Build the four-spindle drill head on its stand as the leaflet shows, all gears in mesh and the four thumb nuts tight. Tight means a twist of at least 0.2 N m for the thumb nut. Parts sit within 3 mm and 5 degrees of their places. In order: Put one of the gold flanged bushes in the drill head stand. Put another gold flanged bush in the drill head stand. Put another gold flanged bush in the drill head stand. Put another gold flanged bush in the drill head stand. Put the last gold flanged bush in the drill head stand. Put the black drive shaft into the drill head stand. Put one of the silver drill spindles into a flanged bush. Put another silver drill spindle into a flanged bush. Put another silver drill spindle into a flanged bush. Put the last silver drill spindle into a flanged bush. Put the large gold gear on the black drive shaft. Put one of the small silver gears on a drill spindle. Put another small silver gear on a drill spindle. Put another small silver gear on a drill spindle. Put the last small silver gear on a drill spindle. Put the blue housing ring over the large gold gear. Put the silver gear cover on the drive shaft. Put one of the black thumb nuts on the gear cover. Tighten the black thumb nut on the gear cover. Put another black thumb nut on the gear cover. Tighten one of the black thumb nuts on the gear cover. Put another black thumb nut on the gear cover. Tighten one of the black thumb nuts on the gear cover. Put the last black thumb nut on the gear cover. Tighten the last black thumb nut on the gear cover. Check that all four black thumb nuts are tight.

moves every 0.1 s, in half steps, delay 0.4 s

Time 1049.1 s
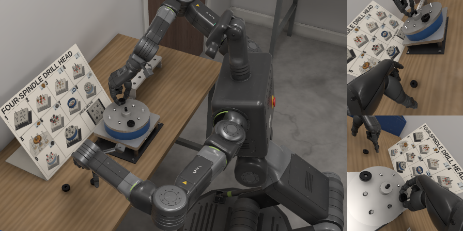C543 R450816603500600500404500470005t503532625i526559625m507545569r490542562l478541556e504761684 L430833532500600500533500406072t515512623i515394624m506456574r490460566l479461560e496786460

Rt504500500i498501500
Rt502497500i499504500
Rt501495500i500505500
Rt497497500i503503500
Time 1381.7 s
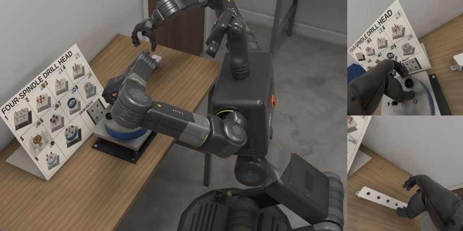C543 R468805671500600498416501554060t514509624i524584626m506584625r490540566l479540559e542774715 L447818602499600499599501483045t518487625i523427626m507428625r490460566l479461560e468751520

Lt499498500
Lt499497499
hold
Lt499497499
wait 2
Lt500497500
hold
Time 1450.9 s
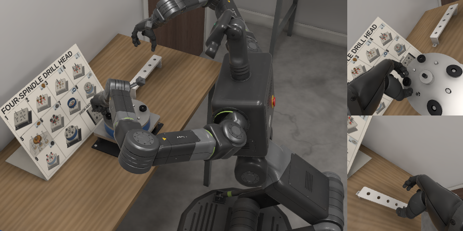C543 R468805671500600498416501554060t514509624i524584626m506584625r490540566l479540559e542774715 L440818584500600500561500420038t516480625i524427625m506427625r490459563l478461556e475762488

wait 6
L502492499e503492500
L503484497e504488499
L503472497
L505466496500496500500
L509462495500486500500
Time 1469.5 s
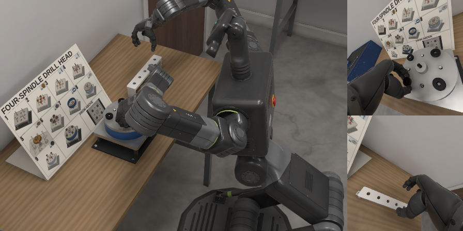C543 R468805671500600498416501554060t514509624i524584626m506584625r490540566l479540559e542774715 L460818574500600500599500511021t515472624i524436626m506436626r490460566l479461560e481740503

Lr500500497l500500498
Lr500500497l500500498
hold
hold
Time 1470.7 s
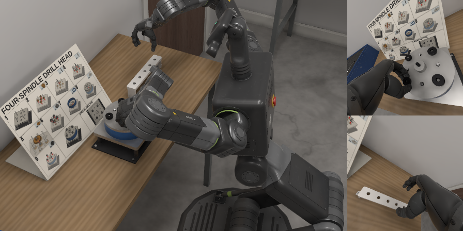C543 R468805671500600498416501554060t514509624i524584626m506584625r490540566l479540559e542774715 L460818574501600500600499500017t517470624i524437625m505439625r490459557l479459551e481741500

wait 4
L502498499500508500500
L502498499500516500500t499463483m501515493
L502496499500520500500
L502496499500518500500
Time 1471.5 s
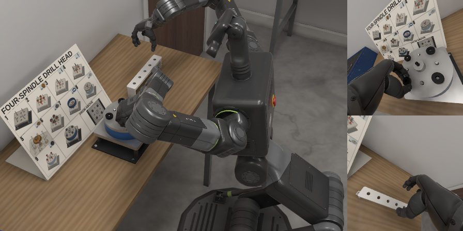C543 R468805671500600498416501554060t514509624i524584626m506584625r490540566l479540559e542774715 L460818574500600500600500497017t517470624i523437625m505439625r490457556l478459551e481742498

L502496499500512500500
Lt496463483
hold
hold
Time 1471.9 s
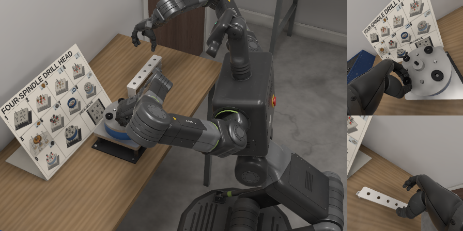C543 R468805671500600498416501554060t514509624i524584626m506584625r490540566l479540559e542774715 L460818574500600500599500489018t518470624i523436625m506439625r490457556l478459551e481744495

hold
Lt494463482
hold
hold
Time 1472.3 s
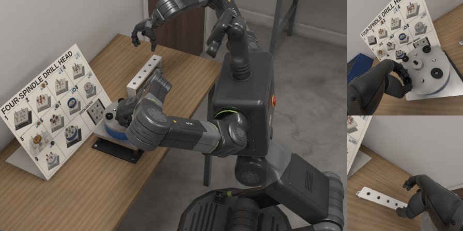C543 R468805671500600498416501554060t514509624i524584626m506584625r490540566l479540559e542774715 L460818574500600500599500484018t519470624i523436625m506439625r490457556l478459551e482745494

hold
Lt497479492i499512496m500509496
Lt508500501i500501500m500501500
Lt513513505i499498500m500496501
L508498506500502500500t513512504i499497500m500495501
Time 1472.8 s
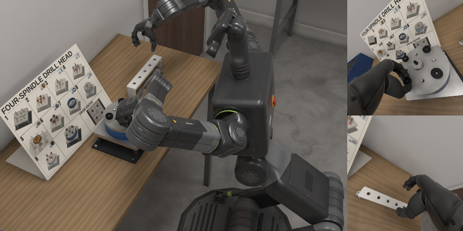C543 R468805671500600498416501554060t514509624i524584626m506584625r490540566l479540559e542774715 L460818574500600500599500484016t511469623i523436625m506439625r490457556l478459551e482745494

Lt509507502i499497500m500495501
Lt507503500i500498500m500496500
Lt504508500i500493500m500491500r500502502l500501502
Lt503509500m499490499r500501504l500502505
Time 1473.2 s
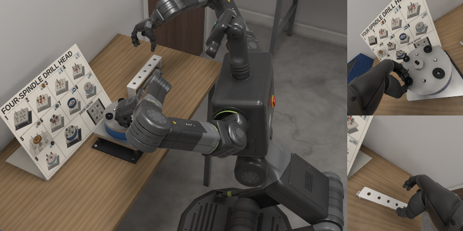C543 R468805670500600498416501554060t514509624i524584626m506584625r490540566l479540559e542774715 L459817573500600500599500484017t509469623i524435626m507439625r490457556l478459551e482745493

Lt499506500i500496500m500493500r500503505l500501504
Lt498501500m500498500r500501506
Ll500500502
Lt499499500r500499503
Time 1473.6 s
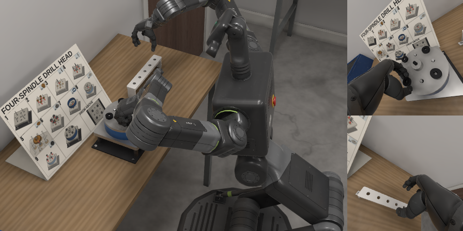C543 R468805671500600498416501554060t514509624i524584626m506584625r490540566l479540559e542774715 L460817574500600500599500483032t517477624i523429625m507431625r490458557l478459552e482745494

Lr500500502
Lr500500502l501500502
hold
hold
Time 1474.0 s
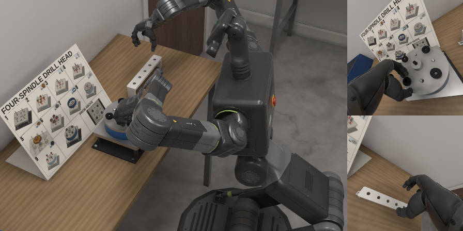C543 R468805671500600498416501554060t514509624i524584626m506584625r490540566l479540559e542774715 L460818574500600500599500483038t516480624i523427625m506427625r490460564l478460556e482745494

Ll500500501
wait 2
Ll500501501
L502494499
L502486499
L503476497
L503462495
L502454487500502500500t499503500i500497500m500497500e526488478
L500450476500506500500
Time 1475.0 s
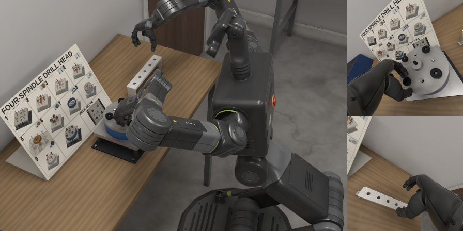C543 R468805671500600498416501554060t514509624i524584626m506584625r490540566l479540559e542774715 L460817574500600500599500483038t516480624i523427625m506427625r490460566l478461560e482745494

L501458465500512500500t499505500i500495500m500496500
L498476454500520500500t500506500i500494500m500494500e519548431
L495490449500526500500t500504500i500496500m500496500e516568423
L495496446500528500500t500508500i500493500m500492500
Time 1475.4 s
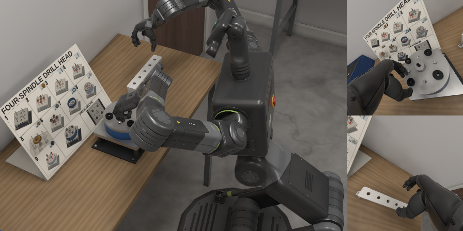C543 R468805671500600498416501554060t514509624i524584626m506584625r490540566l479540559e542774715 L460811573500600500598500483039t516480624i523427625m506426625r490460566l478461560e485743491

L495492446500528500500t500503500i500497500m500497500
L497494447500528500500t500507500i500493500m500493500
L497494447500528500500t500502500i500497500m500498500
L498496446500530500500t500508500i500493500m500493500
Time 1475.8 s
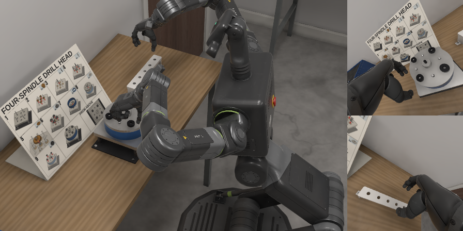C543 R468805671500600498416501554060t514509624i524584626m506584625r490540566l479540559e542774715 L459805565500600500595500470051t515486624i523420626m506420625r490460566l478461560e490751478

L498496446498530501500t500503500i500498500m500498500
L495494446498528501500t500508500i500493500m500493500
L497492450500526500500t500503500i500497500m500497500
L498494454500524500500t500507500i500492500m500492500
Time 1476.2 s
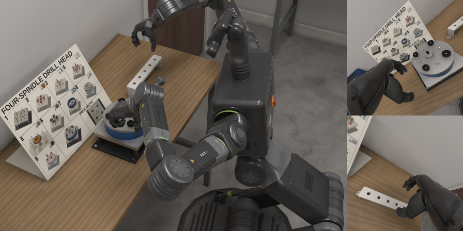C543 R468805671500600498416501554060t514509624i524584626m506584625r490540566l479540559e542774715 L458804554500600500587500451064t515492624i523414626m507413625r490460566l478461560e497764464

L498496464500520500500t500503500i500497500m500497500
L499496474500514500500t500507500i500493500m500493500
L500496484500508500500t501510499i500491499m500490500
L502498493
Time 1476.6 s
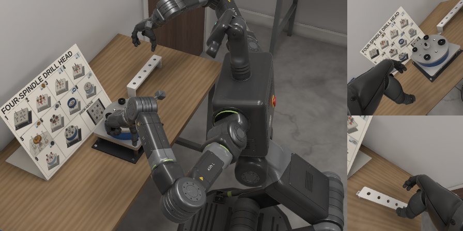C543 R468805671500600498416501554060t514509624i524584626m506584625r490540566l479540559e542774715 L457803543500600500575500434077t515499624i523407626m507407625r490460566l478461560e505775456

Li500496499
hold
hold
hold
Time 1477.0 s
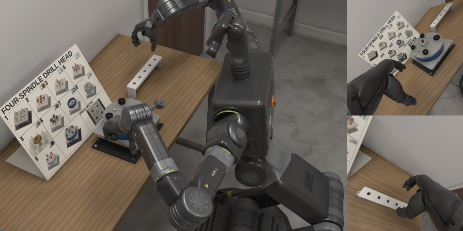C543 R468805671500600498416501554060t514509624i524584626m506584625r490540566l479540559e542774715 L457803537500600501568501426094t515507624i524398625m507399625r490460566l478461560e509780454

hold
L501498502
hold
hold
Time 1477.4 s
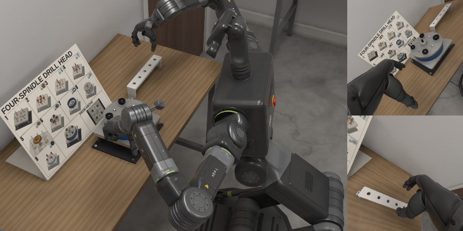C543 R468805671500600498416501554060t514509624i524584626m506584625r490540566l479540559e542774715 L457803536500600500568500426096t515512623i524394624m507394625r490460566l478461560e509780454

hold
hold
hold
hold
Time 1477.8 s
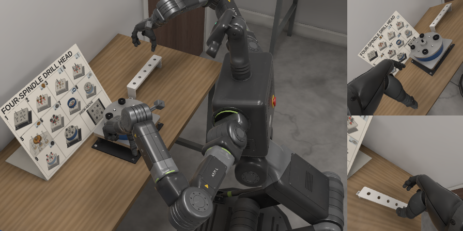C543 R468805671500600498416501554060t514509624i524584626m506584625r490540566l479540559e542774715 L457803537500600500568500426096t515512623i524394624m507394625r490460566l478461560e509780454

hold
hold
hold
hold
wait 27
done
